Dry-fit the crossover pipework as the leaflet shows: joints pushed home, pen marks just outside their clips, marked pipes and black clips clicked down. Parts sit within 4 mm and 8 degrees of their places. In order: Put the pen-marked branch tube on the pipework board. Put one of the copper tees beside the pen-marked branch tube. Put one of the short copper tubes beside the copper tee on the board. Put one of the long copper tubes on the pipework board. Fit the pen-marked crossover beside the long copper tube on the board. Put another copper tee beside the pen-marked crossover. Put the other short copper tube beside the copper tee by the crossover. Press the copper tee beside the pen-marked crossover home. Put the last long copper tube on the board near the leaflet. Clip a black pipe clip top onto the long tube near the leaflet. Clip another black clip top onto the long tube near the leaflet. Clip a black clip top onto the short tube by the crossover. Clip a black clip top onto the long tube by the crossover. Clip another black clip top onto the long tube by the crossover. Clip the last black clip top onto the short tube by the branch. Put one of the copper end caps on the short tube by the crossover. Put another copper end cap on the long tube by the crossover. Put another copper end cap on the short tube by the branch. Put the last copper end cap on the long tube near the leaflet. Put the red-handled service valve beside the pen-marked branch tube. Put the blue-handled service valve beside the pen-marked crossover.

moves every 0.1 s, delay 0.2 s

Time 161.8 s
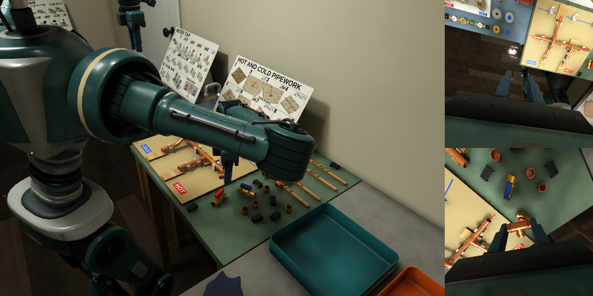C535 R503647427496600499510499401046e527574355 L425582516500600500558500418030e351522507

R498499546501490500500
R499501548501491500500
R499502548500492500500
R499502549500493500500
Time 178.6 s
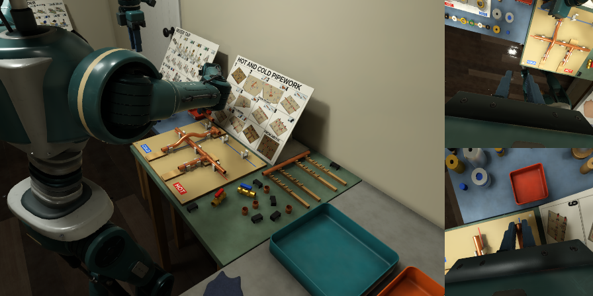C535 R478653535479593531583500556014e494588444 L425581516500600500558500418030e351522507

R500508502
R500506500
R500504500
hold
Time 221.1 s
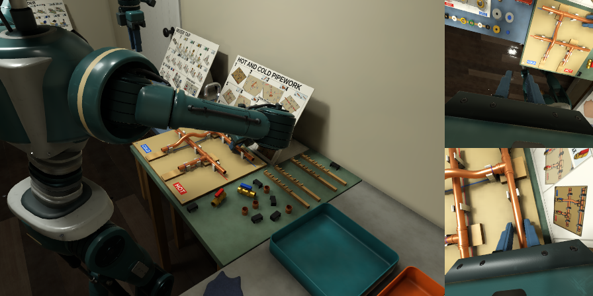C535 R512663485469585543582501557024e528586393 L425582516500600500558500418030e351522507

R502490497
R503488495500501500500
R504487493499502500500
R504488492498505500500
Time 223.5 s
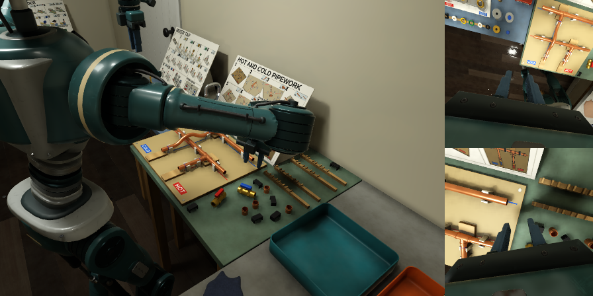C535 R526656450499599515586508450037e532573372 L425582516500600500558500418030e351522507

R505502482493516501500
R504504485494513501503
R503506489495510501500
R502509493497507501496
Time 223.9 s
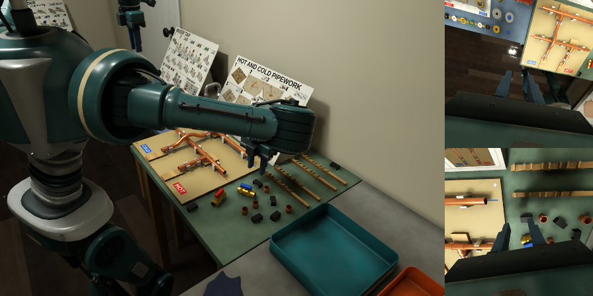C535 R529657442501600505571503429037e531572370 L425582516500600500558500418030e351522507

R502511495498505500500
R501511497
R500510500
R499507500
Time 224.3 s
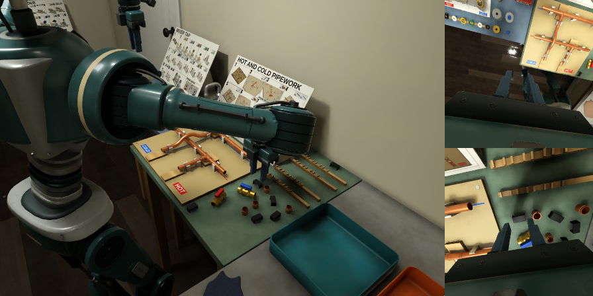C535 R530660438500600500562500421036e531573371 L425582516500600500558500418030e351522507

R500504500
R500502501
hold
hold
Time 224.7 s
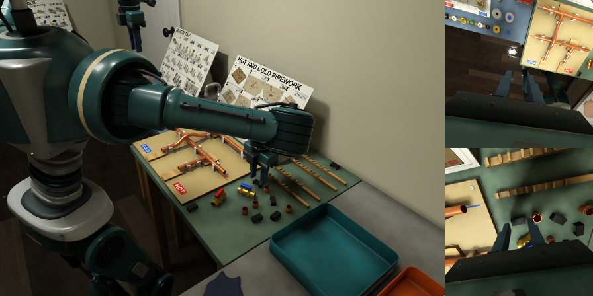C535 R530663438500600500561499421036e531574372 L425582516500600500558500418030e351522507

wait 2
R500501500
R500503500
R500505500
R501507500
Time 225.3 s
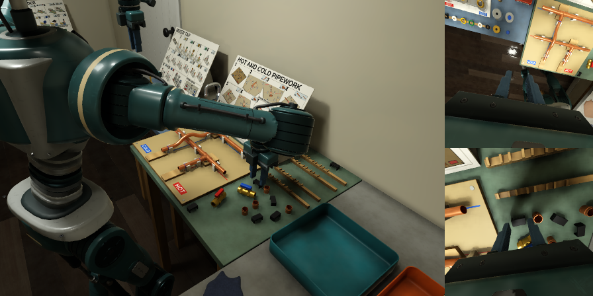C535 R530664439500600500561499421036e531574372 L425582516500600500558500418030e351522507

R501508500
R501508500
R501506501500499500500
R500503501
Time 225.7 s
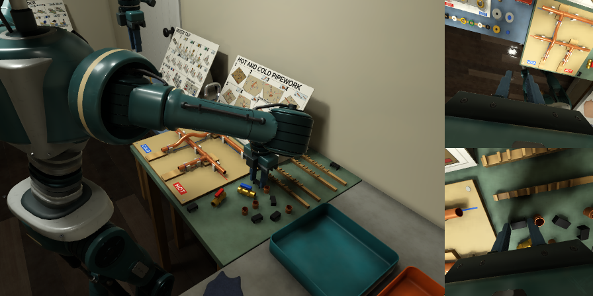C535 R530667439500600500561499421036e531575373 L425582516500600500558500418030e351522507

R500501500
R500501500
R500500500500500500464
R500500500
hold
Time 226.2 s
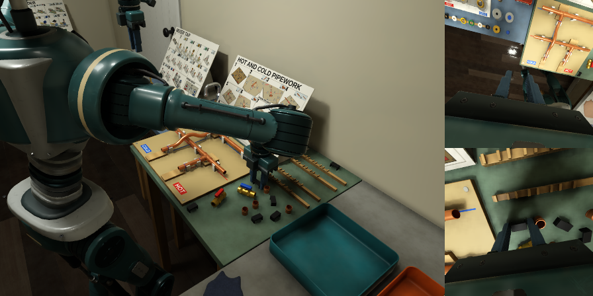C535 R530668439500600500562500422036e531576374 L425582516500600500558500418030e351522507

hold
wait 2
R500499500
R500497500
R500494501
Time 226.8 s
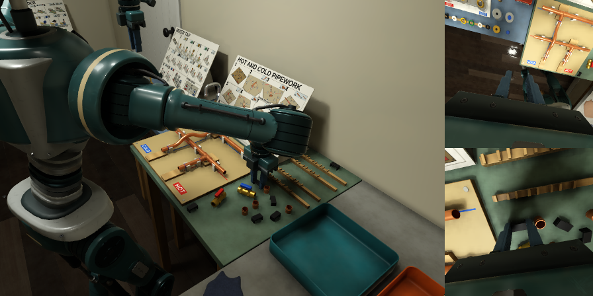C535 R530668439500600500562500422030e531576374 L425582516500600500558500418030e351522507

R500491501
R500488501500498500500
R500486502500496500500
R500485504500492500500
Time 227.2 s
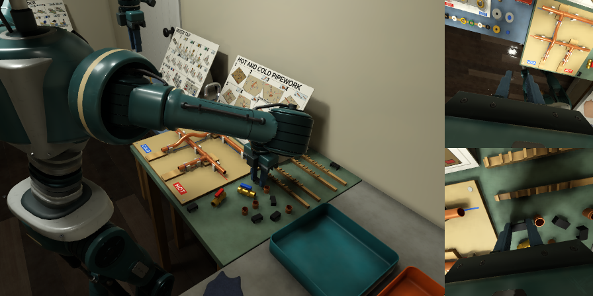C535 R530665439500600500562500422030e531575373 L425582516500600500558500418030e351522507

R499485505500489500500
R499485507500486500500
R499485508500483500500e501493505
R499486510500481500500
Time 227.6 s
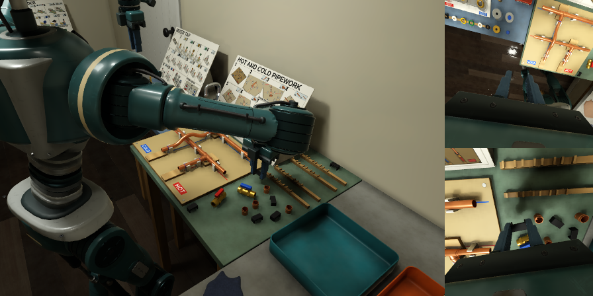C535 R530659441500600500572500431030e531573372 L425582516500600500558500418030e351522507

R498489510499481500500
R497493513500482500500
R496495515500482500500
R495497516500481500500
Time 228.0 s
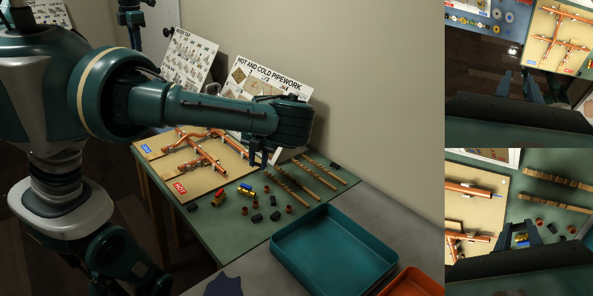C535 R529653445500600500589499454030e532571375 L425582516500600500558500418030e351521507

R495498517500481500500
R496499517500482500500
R495499517500482500500
R495499518500481500500
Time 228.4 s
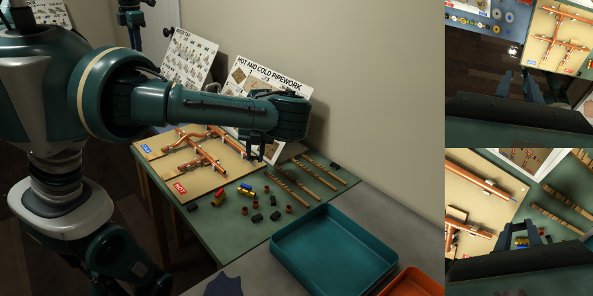C535 R527652452500600500598500481030e532572381 L425582516500600500558500418030e351521507

R495499518500481500500e499499518
R495499517500482500500e499498518
R495499517500482500500e499498517
R495499517500482500500
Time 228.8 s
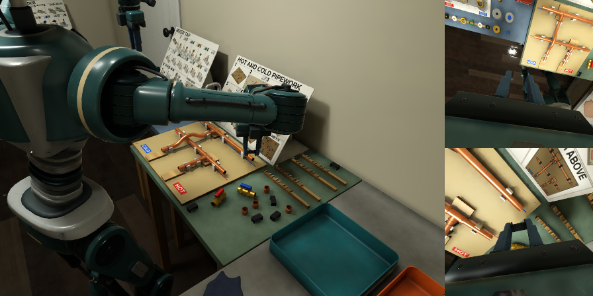C535 R525652460500600500600500509030e532573389 L425582516500600500558500418030e351521507

R495498517501481500500
R496498517501482500500
R495500516500483500500
R496503514500485500500
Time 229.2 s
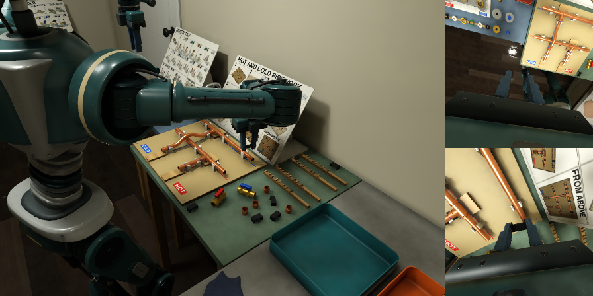C535 R523651467500600500593500537030e531572396 L425581516500600500558500418030e351522507

R497505511500488500500
R498507507500492500500
R498509504500496500500
R500510502500498500500
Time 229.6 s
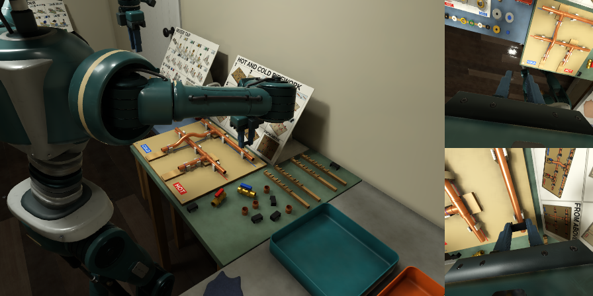C535 R521652473500600500584500555030e529574402 L425582516500600500558500418030e351522507

R501509500
R500507500
R500504500
R500502500
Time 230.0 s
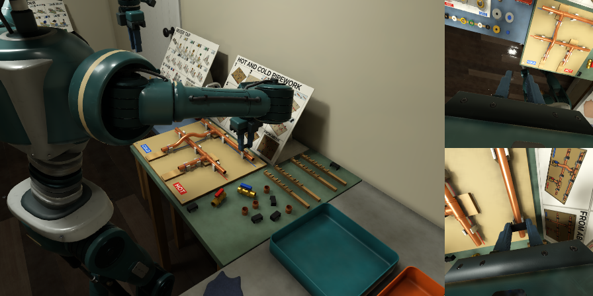C535 R521656473500600500582500557030e529576404 L425582516500600500558500418030e351522507

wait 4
R500500500
R500501500
R500502500
R500503500
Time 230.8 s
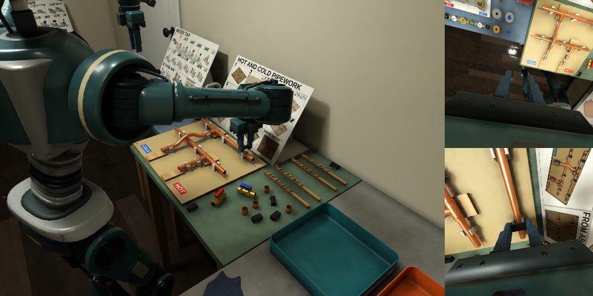C535 R521657473500600500582500557030e528576404 L425582516500600500558500418030e351522507

R500503500
R500503500
R500503500
R500504499
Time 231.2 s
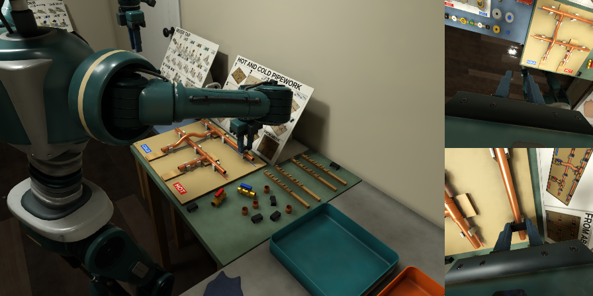C535 R521658473500600500582500557030e528577404 L425582516500600500558500418030e351522507

R500505500
R500505500
R500504500
R500504500
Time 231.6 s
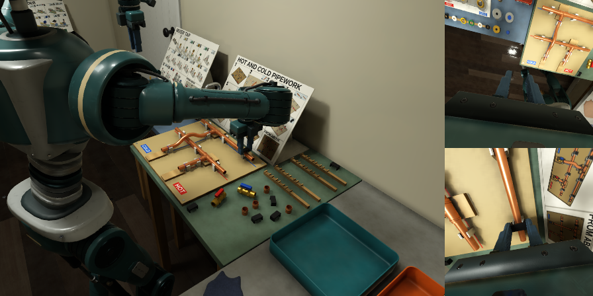C535 R521660473500600500582500557030e528578404 L425582516500600500558500418030e351522507

R500503500
R500504500
R501505500
R501506500
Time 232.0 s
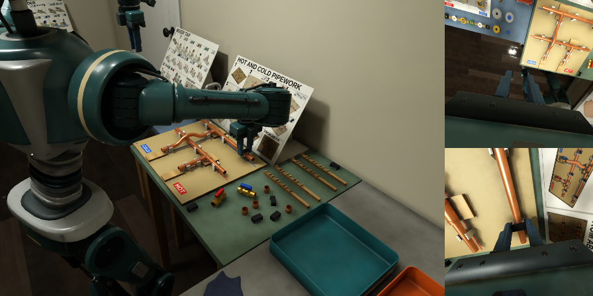C535 R521661473500600500582500557030e528578404 L425581516500600500558500418030e351522507

hold
R501507500
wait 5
R501506500
R501505500
R501504500
R501502500
R501501500
R501500500
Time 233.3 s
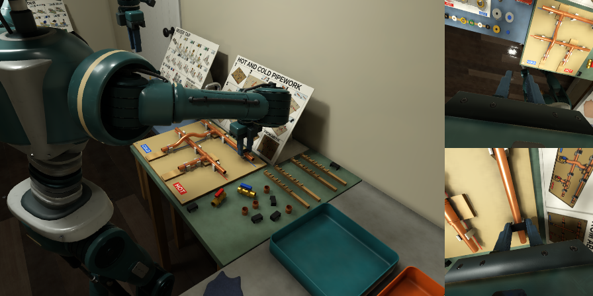C535 R521661473500600500582500557030e528578404 L425582515500600500558500418030e351522507

R501499500
R501498500
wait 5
R501499500
R501500500500500500514
R501501500500500500507
hold
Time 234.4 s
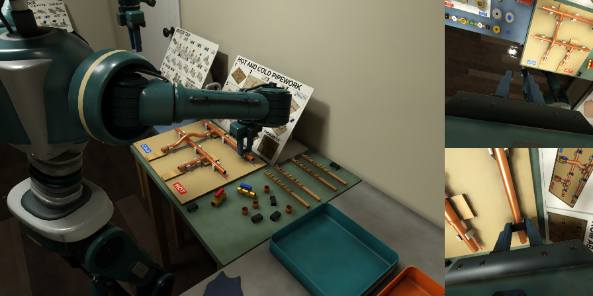C535 R521661473500600500582500557030e528578404 L425581516500600500558500418030e351522507

hold
hold
hold
R500498500
R500496500
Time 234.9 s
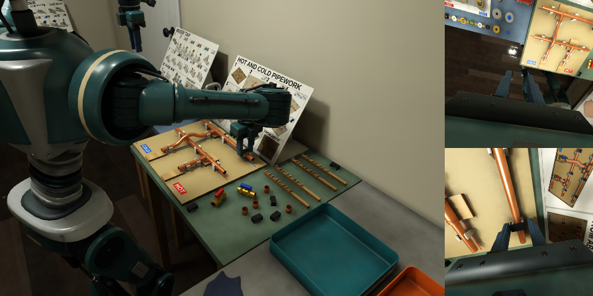C535 R521661473500600500582500557037e528578404 L425582516500600500558500418030e351522507

R500493500
R500491500e501492499
R500489498500502500500
R501489497500504500500
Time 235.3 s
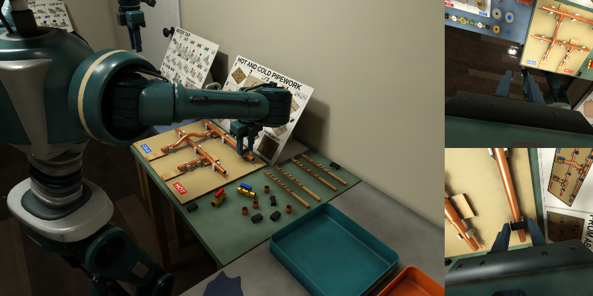C535 R521660473500600500582500557037e528578404 L425582516500600500558500418030e351522507

R502490495500506500500
R503493492500509500500
R505497488500514500500
R505499485500517500500
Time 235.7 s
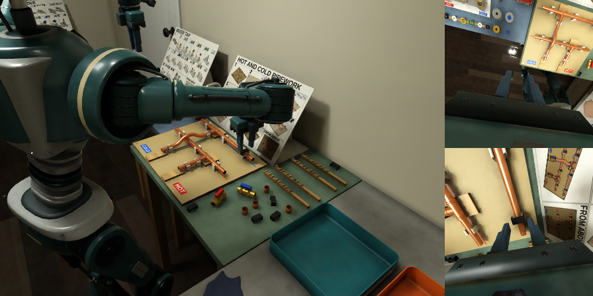C535 R522655472500600500585500553037e529575402 L425582516500600500558500418030e351522507

R506500484500518500500
R505501484500518500500
R505501484499518500500
R505501484499518500500
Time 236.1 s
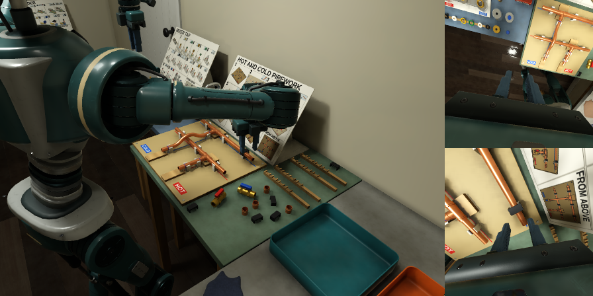C535 R524654466500600500595500531037e531574396 L425582516500600500558500418030e351522507

R506501484500519500500
R506501484500519500500
R506501484500518500500e502495486
R505501484500518500500
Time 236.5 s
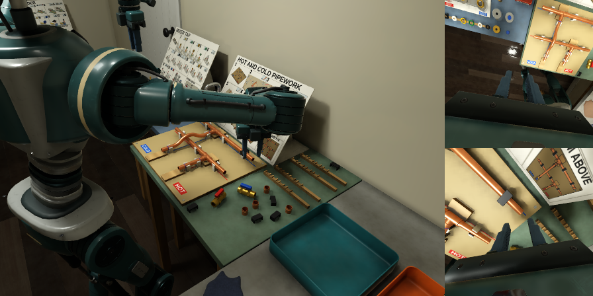C535 R526655459500600500600500503037e532574389 L425582516500600500558500418030e351522507

R505500484500518500500
R506500484500519500500
R506501484500519500500
R505501484500518500500
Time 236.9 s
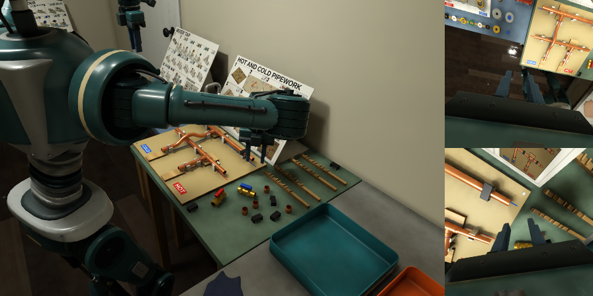C535 R528655452500600500597500476037e532573382 L425582516500600500558500418030e351522507

R505501484500518500500
R506500484500518500500
R506501484500519500500
R505501484500519500500
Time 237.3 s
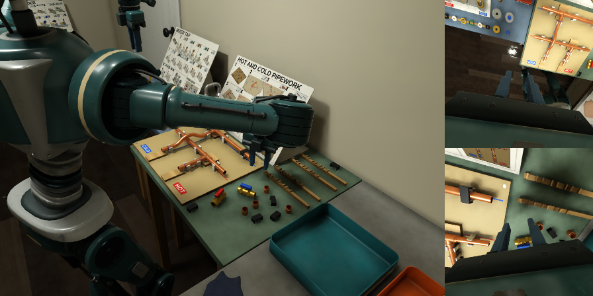C535 R531655445500600500586500449037e532572376 L425582516500600500558500418030e351522507

R505501483500518500500
R506501483500518500500
R506501484500518500500
R505500484500518500500
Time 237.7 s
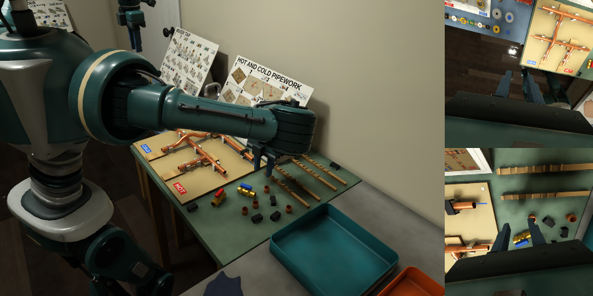C535 R533655438500600500569500427037e531572369 L425582516500600500558500418030e351522507

R505500484500519501500
R506501484500519501500
R506501484500518500500e497494489
R505501484500518500500
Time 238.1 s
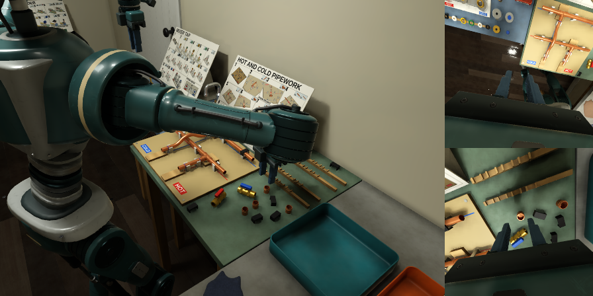C535 R536656431500600500546500411037e530571362 L425582516500600500558500418030e351522507

R505502484500518500500
R505503485499517500500
R505504488499514500500
R504506490500511500500
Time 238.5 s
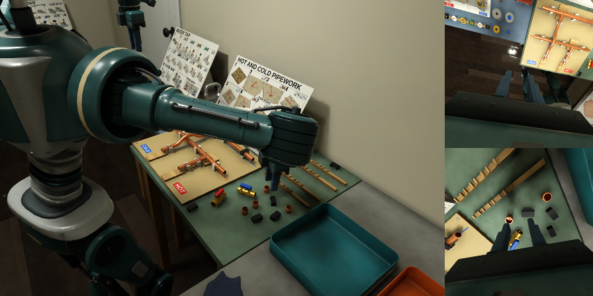C535 R538656424500600500519500402037e528569357 L425582516500600500558500418030e351521507

R502509493500508500500
R501511495500505500500
R501511498
R500510500
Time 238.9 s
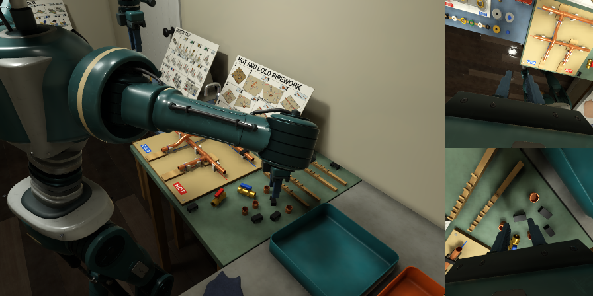C535 R540659420500600500502500400037e528569355 L425582516500600500558500418030e351521507

R500507501
R500504500
hold
hold
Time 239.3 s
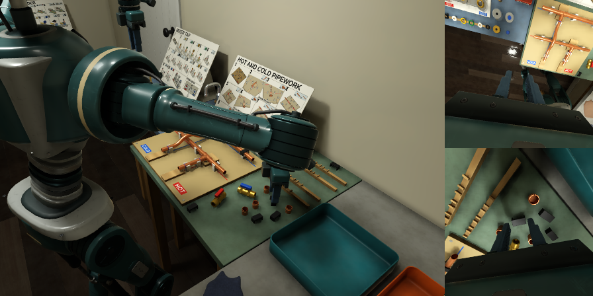C535 R540663419500600500500500400037e528570356 L425582516500600500558500418030e351521507

R500500500
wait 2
R500501500
R500503500
R500506500
R500507500
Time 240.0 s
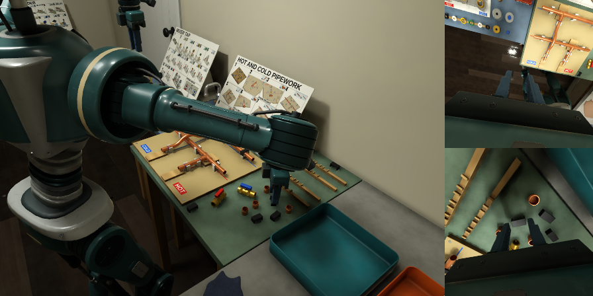C535 R540664419500600500500500400037e528570356 L425582516500600500558500418030e351521507

R500508500500499500500
R500508500
R500506500
R500504500
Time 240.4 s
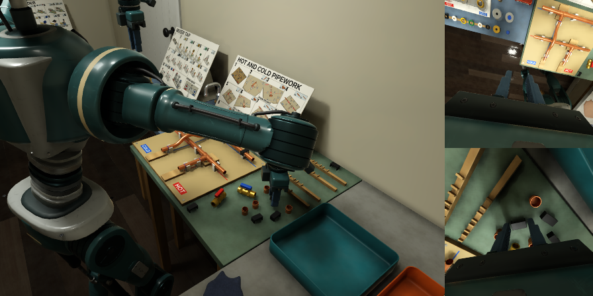C535 R540667419500600500501500400037e528571357 L425582516500600500558500418030e351521507

hold
hold
R500499500500500500463
hold
R500500500
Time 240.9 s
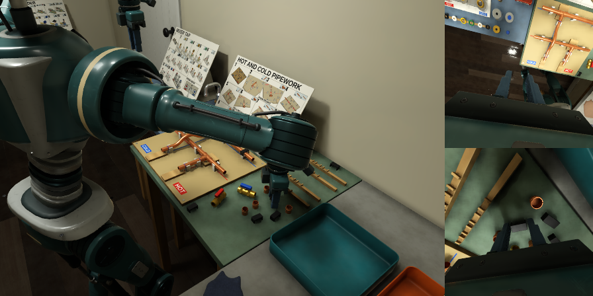C535 R540668419500600500501500400037e529572358 L425582516500600500558500418030e351521507

hold
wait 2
R500499500
R500497500
R500494500
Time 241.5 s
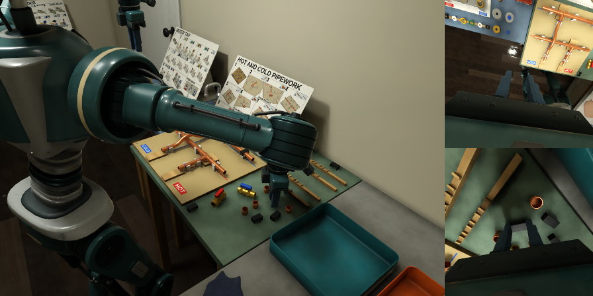C535 R540668419500600500501500400030e529572358 L425582516500600500558500418030e351521507

R500492500500499500500
R500489502500498500500
R499486503500496500500
R497483505500492500500
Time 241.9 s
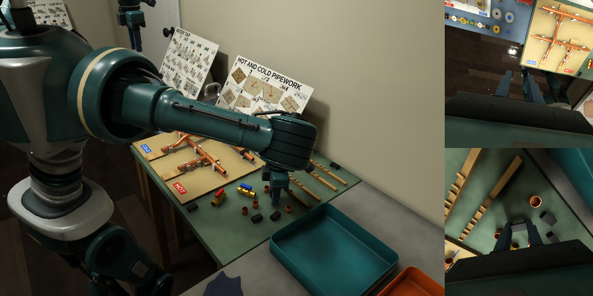C535 R540665419500600500502500400030e528571357 L425582516500600500558500418030e351521507

R496482508500489500500
R495482511500486500500
R495483513500484500500
R494484515500482500500
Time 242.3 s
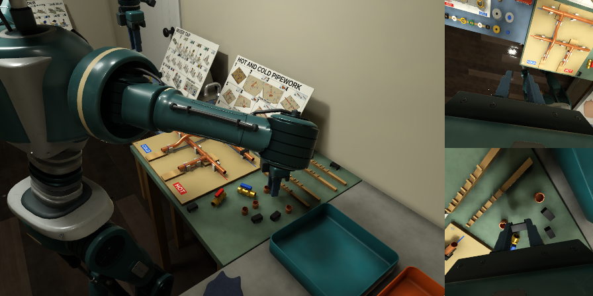C535 R539658422500600500515500401030e528569356 L425582516500600500558500418030e351521507

R492486517500482500500
R491490519500482500500
R490494522500482500500
R490497524500482500500e506500522
